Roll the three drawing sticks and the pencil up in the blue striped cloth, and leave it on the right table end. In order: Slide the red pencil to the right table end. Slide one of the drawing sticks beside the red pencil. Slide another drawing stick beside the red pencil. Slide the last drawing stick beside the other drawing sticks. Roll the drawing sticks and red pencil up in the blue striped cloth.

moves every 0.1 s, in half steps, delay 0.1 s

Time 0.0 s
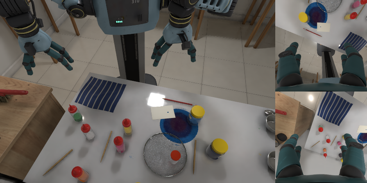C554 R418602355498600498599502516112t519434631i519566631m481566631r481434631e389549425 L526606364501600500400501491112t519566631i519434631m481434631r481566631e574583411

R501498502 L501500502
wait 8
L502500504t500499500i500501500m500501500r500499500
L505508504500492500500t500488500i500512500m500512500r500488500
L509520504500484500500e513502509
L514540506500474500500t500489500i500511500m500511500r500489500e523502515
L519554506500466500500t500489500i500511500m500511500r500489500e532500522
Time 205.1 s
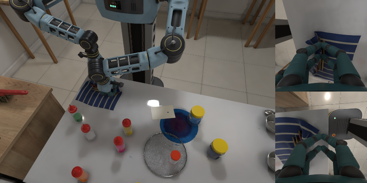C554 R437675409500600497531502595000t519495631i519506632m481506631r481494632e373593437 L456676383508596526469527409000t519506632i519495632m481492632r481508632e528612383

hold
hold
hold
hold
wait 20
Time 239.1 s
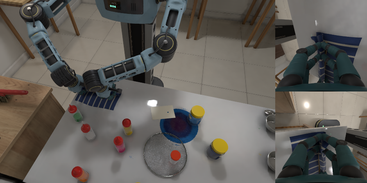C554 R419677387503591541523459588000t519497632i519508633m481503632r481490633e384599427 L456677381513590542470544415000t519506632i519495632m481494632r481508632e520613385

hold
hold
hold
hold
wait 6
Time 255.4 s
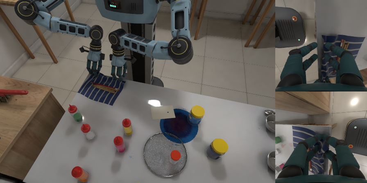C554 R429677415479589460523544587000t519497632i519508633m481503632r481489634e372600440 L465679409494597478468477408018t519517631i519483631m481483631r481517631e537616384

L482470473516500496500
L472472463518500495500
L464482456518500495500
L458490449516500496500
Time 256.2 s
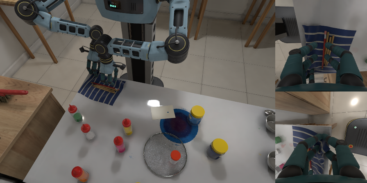C554 R429677415479589460523544587000t519497632i519508633m481503632r481489634e372600440 L454673396499600496467496406018t519517631i519483631m481483631r481517631e532612383

L459506447508500498500
L463512454506500499500
L469514462
L478512475
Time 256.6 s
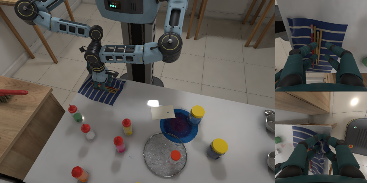C554 R429677415479589460523544587000t519497632i519508633m481503632r481489634e372600440 L447674387501600502468502405018t519517631i519483631m481483631r481517631e526611383

L489508488
hold
hold
hold
hold
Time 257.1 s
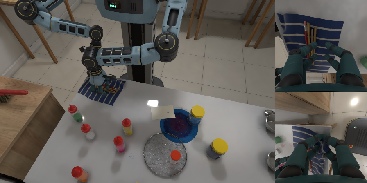C554 R429677415479589460523544587000t519497632i519508633m481503632r481489634e372600440 L445676385501600502467502405018t519517631i519483631m481483631r481517631e523611384

hold
hold
hold
hold
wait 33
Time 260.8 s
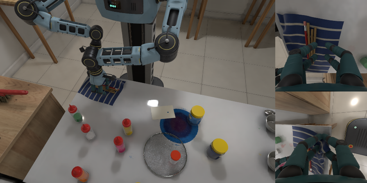C554 R429677415479589460523544587000t519497632i519508633m481503632r481489634e372600440 L445676385501600502468502405018t519517631i519483631m481483631r481517631e523611384

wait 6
R501498502498500501500t500510495i500484492m500485492r500519491 L499500498498502501500
R504498503495500503500t500502497i500492495m500494495r500511494 L496502497496504500500
R504496503491500505500t500491499i500504498m500508498r500499497 L495506496492508502500
R505496504488500504500t500487499i500511499m500515499r500492498 L495508496490510503500
R505496504488500504500t500487500m500516499r500490498 L497512495490510503500
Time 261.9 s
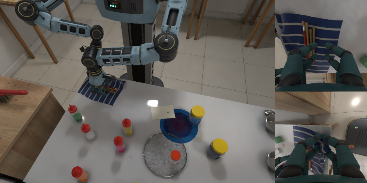C554 R429676415478588458522546586000t519494631i519508631m481505631r481490632e372601439 L444676384500600500466500406018t519517631i519483631m481483631r481517631e522611384

R506496504488500504500i500509500m500511500 L498514496492510502500
R506496504488500504500m500505500r500496500 L499518498
R506496504490500503500t500498500 L497518499
hold
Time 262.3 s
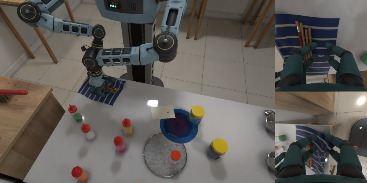C554 R430676415476585452521552583020t519482631i519518631m481519631r481481631e374603438 L444679383499600495460495408018t519517631i519483631m481483631r481517631e522612384

L501506502
hold
hold
hold
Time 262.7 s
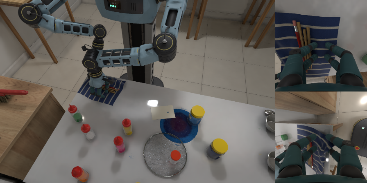C554 R430675415475583450521555581022t519481631i519519631m481519631r481481631e374603438 L443681383499600495460495408018t519517631i519483631m481483631r481517631e521612385

L502498504
L504496507
L506496512
L509498518
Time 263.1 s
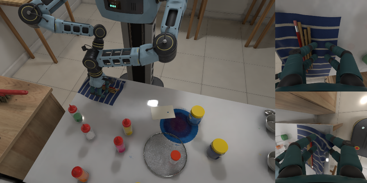C554 R430675415475583450521555581022t519481631i519519631m481519631r481481631e374604438 L444680384499600495460495408018t519517631i519483631m481483631r481517631e521612385

L510500520
L508500520
L508500520
L508498520
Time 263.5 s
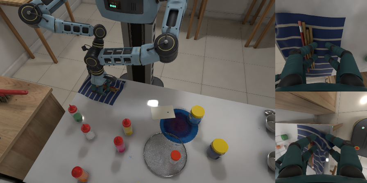C554 R430675415475583450521555581022t519481631i519519631m481519631r481481631e374603438 L445680387499600495460495408018t519517631i519483631m481483631r481517631e523613385

L508498520
L510498520
L508498516
L506498512
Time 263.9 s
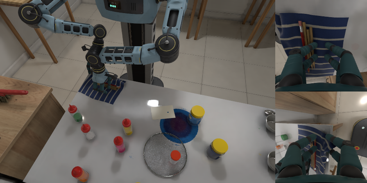C554 R430675415475583450521555581022t519481631i519519631m481519631r481481631e374603438 L446680390499600495460495408018t519517631i519483631m481483631r481517631e524613384

hold
hold
hold
hold
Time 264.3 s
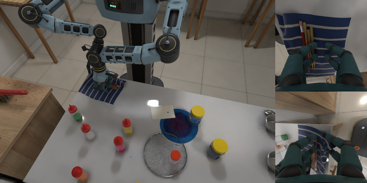C554 R430675415475583450521555581022t519481631i519519631m481519631r481481631e374603438 L447680391499600495460495408018t519517631i519483631m481483631r481517631e524613384

hold
hold
hold
L502500499508500498500
L502502499516500496500
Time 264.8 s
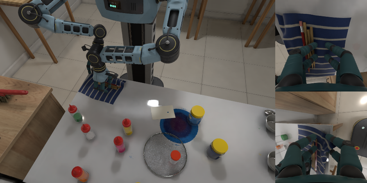C554 R430675415475583450521555581022t519481631i519519631m481519631r481481631e374603438 L447680391499600495460495408018t519517631i519483631m481483631r481517631e524613384

L501504497522500495500
L500504496524500494500
L501502497518500495500
hold
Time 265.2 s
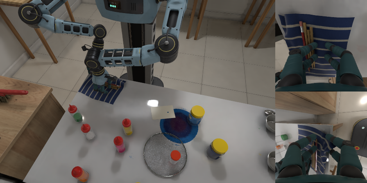C554 R430675415475583450521555581022t519481631i519519631m481519631r481481631e374603438 L447681391502600507460508409018t519517631i519483631m481483631r481517631e523614385

L501500502
hold
hold
hold
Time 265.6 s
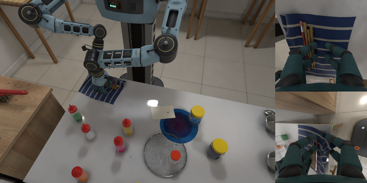C554 R430675415475583450521555581022t519481631i519519631m481519631r481481631e374604438 L447681391503599510460510409018t519517631i519483631m481483631r481517631e522614385

hold
hold
L501498497t500502500i500498500m500498500r500502500
R502498499 L499498494t500509500i500491500m500491500r500509500
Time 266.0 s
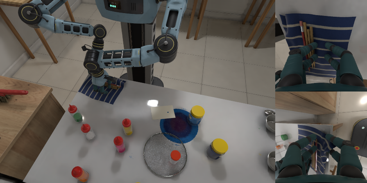C554 R430675415475583450521555581022t519481631i519519631m481519631r481481631e374604438 L446681391503599510460510409019t519517631i519483631m481483631r481517631e522614385

R501500497 L497498490
R500500496 L496500488
R500500496 L498500492t500503500
R500498496 L499500494t500502500
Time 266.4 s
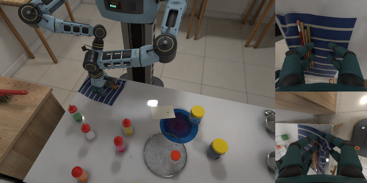C554 R430675415475583450521555581022t519481631i519519631m481519631r481481631e374603438 L446681389503599510460510409034t519525631i519475631m481475631r481525631e522614385

Lt500502500
Lt500502500
hold
hold
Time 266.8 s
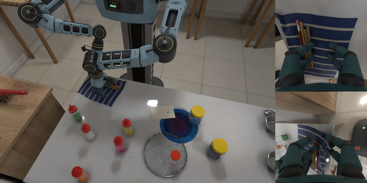C554 R430675414475583450521555581022t519481631i519519631m481519631r481481631e374603438 L446681388503599510460510409036t519526631i519474631m481474631r481526631e521614385

hold
hold
hold
R503502505t500505500i500495500m500495500r500505500 L504488503498500501500
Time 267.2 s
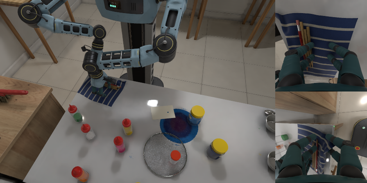C554 R430675414475583450521555581022t519481631i519519631m481519631r481481631e374603438 L446681388503599510460510409036t519526631i519474631m481474631r481526631e521614385

R502504508 L505478502496498500500
R503504510t500505500i500495500r500505500 L510464506492496502500
R503504510t500505500i500495500m500495500r500505500 L516458510488494504500t500499500
Rt500505500i500495500m500495500r500505500 L521456514485492506500
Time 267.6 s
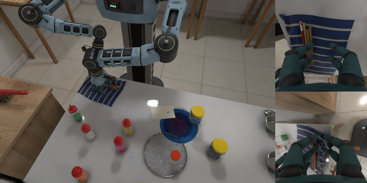C554 R430676415475583450521555581012t519486631i519514631m481515631r481485631e374604438 L446677388502600507461507408037t519527631i519474631m481474631r481526631e522613385

R503500505t500505500i500495500r500505500 L524460517482490505500
Rt500505500i500495500m500495500r500505500 L522468516484490504500
Rt500505500i500495500m500495500r500505500 L518476513487492502500
Rt500505500i500495500m500495500r500505500 L512486510492496502500
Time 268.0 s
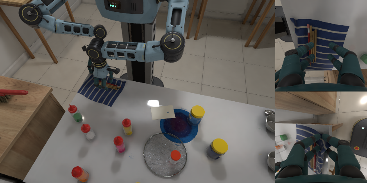C554 R430676416475583450521555581001t519492631i519509631m481510631r481491631e374604438 L450671390499600497466497406036t519526631i519474631m481474631r481526631e527610382

Rt500505500i500495500m500495500r500505500
Rt500506500i500494500m500495500r500506500
Ri500493499m500494499r500507499
Rt500505499m500492499
Rt500506497i500491496m500492496r500509496 L501498502
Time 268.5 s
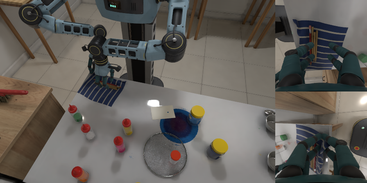C554 R430676416475583450521555581000t519495633i519507633m481508633r481493633e374604438 L451670391498600494468494406036t519526631i519474631m481474631r481526631e529610382

Rt500510495i500486493m500486494r500514493
Rt500513494i500482491m500483491r500518491
Rr500518491
hold
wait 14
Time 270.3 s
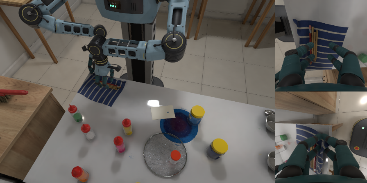C554 R430676416475583450521555581000t519496632i519507633m481508633r481493633e374604438 L451670391498600495467494406036t519526631i519474631m481474631r481526631e529609382

hold
hold
hold
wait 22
R500498500503498496500 L507500505498500501500
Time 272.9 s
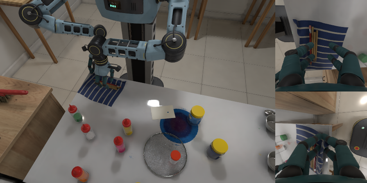C554 R430676416475583450521555581000t519496632i519507633m481508633r481493633e374604438 L451670391498600495467494406036t519526631i519474631m481474631r481526631e529609382

R499498498507498492500 L513500512494500501500
R498496496512496485500 L522498520488500504500
R497496495516494478500 L529496526482500505500
R496494493519492475500 L532496528480500506500
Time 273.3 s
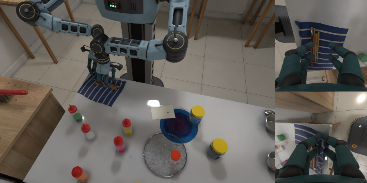C554 R430676415481587454522550584000t519496632i519507633m481508633r481493633e372602440 L453670393497599490468490406036t519526631i519474631m481474631r481526631e530610382

R497492495519492472500e457454551 L532496531480500506500
R497492495521492471500 L528498533480500506500
R497492495521492471500m500483492 L524498533480498506500
R496492493521492471500 L516502537479496504500
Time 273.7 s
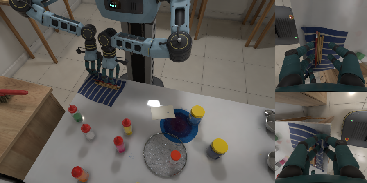C554 R429676414497593464525536590000t519496632i519507633m481508633r481493633e365595448 L458669397494597479468478408036t519526631i519474631m481474631r481526631e534610382

R495492491520492474500 L508504538479492502500
R495492491523496475500 L501506542479490502500e458508506
R498492492527498477500 L497508542478490500500e446498505
R498492492528500479500 L497508542478490500500e436488506
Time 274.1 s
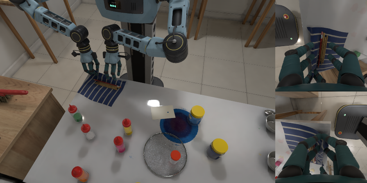C554 R429675413513596476526520595000t519496632i519507633m481508633r481493633e361590455 L459670403493594466473466410036t519526631i519474631m481474631r481526631e531611382

R498494492528502479500 L495508543478488500500e430484509
R498494492528502481500 L494510541479488499500e428488512
R498494492528502481500 L490512537481488498500e429494519
R498494492530500480500 L483516529483486497500e429494523
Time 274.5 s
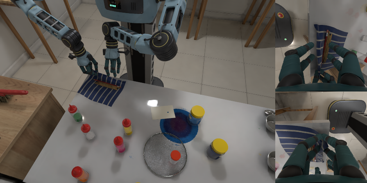C554 R428675412524597492528501596000t519496632i519507633m481508633r481493633e361588456 L458672409496589454479454414036t519526631i519474631m481474631r481526631e520609384

R499494494530500480500 L476516523486486498500e428490526
R499494494530500480500 L472518519487484497500e429486528
R499494494528502479500 L471518517489484497500e432486530
R499494494523500484500 L473514514492486497500e445492528
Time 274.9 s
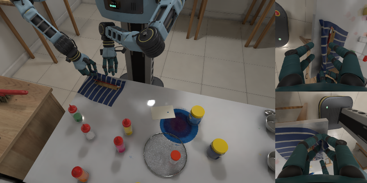C554 R428675411535593509527481594000t519496632i519507633m481508633r481493633e362588454 L453675413501584446485447416036t519526631i519474631m481474631r481526631e508608388

R500496496518500486500 L480510510495490498500
R501498497512500492500 L488506508497494499500
hold
hold
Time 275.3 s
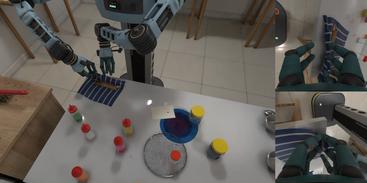C554 R427674410542589518525470592000t519496632i519507633m481508633r481493633e362590453 L450677414506583444489445417036t519526631i519474631m481474631r481526631e500607393

hold
hold
hold
hold
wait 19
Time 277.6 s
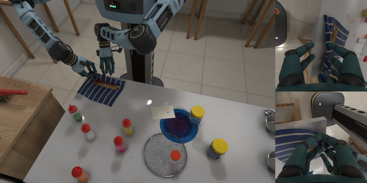C554 R427674410543589518525469592000t519496632i519507633m481508633r481493633e362590453 L450677414506583444489445417036t519526631i519474631m481474631r481526631e500608393

hold
hold
hold
hold
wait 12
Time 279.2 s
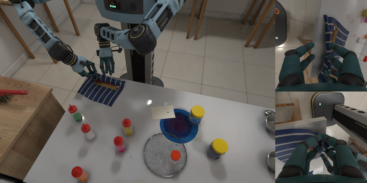C554 R427674410543589518525469592000t519496632i519507633m481508633r481493633e362590453 L450677414506583444489445417036t519526631i519474631m481474631r481526631e500608393

hold
hold
hold
hold
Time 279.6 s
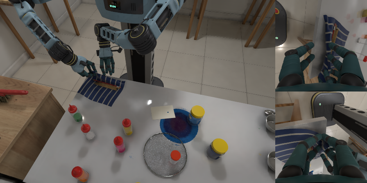C554 R427674410543589518525469592000t519496632i519507633m481508633r481493633e362590453 L450677414506583444489445417036t519526631i519474631m481474631r481526631e500608393

hold
hold
hold
hold
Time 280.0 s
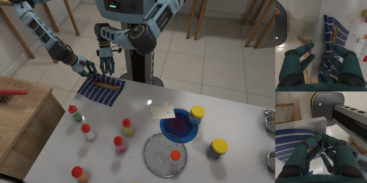C554 R427674410543589518525469592000t519496632i519507633m481508633r481493633e362590453 L450677414506583444489445417036t519526631i519474631m481474631r481526631e500608393

hold
hold
hold
hold
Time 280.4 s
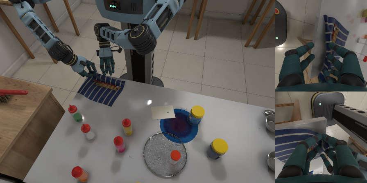C554 R427674410543589518525469592000t519496632i519507633m481508633r481493633e362590453 L450677414506583444489445417036t519526631i519474631m481474631r481526631e500608393

hold
hold
hold
hold
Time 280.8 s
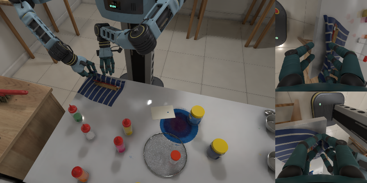C554 R427674410543589518525469592000t519496632i519507633m481508633r481493633e362590453 L450677414506583444489445417036t519526631i519474631m481474631r481526631e500608393

hold
hold
hold
hold
